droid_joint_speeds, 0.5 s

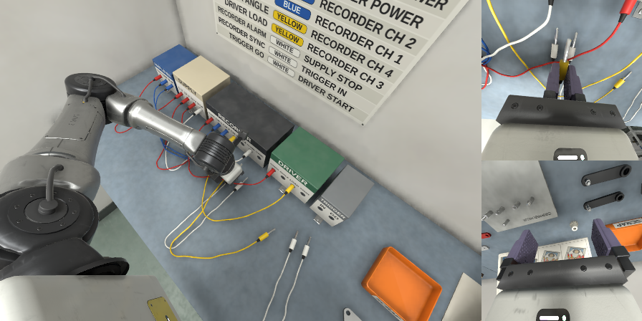R joints 8 84 -23 122 76 -81 35, 355 -446 957, 0 0 -100, 0 100 0, 94. L joints 45 67 -72 137 -130 83 74, 351 279 915, 21 1 -98, 9 -100 0, 12. Torso joints 380. Base. Head 50 62. Camera 201 49 1511, 30 36 -88, 77 -64 0

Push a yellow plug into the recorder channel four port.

[0.00, 0.00, 0.00, 0.00, 0.00, 0.00, 0.00, 0.00, -0.03, 0.22, 0.05, -0.22, 0.13, -0.29, -0.33, 1.00, 0.000, 0.000, 0.000, 0.000, 0.00, 0.00]
